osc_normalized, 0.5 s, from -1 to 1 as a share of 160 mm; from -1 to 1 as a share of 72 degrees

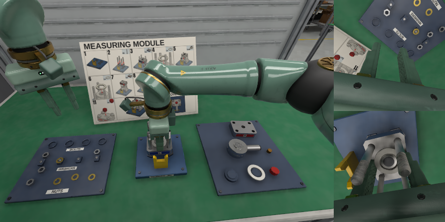R 478 22 49, 0 0 -100, 100 8 0, 45. L 480 255 183, 1 0 -100, -57 82 -1, 30. Base. Camera 183 0 434, 75 0 -67, 0 -100 0

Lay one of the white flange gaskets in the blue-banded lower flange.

[0.000, 0.000, 0.000, -0.001, 0.004, 0.000, -0.10, 0.000, 0.000, 0.000, 0.000, 0.000, 0.000, 0.46, 0.000, 0.000, 0.000]
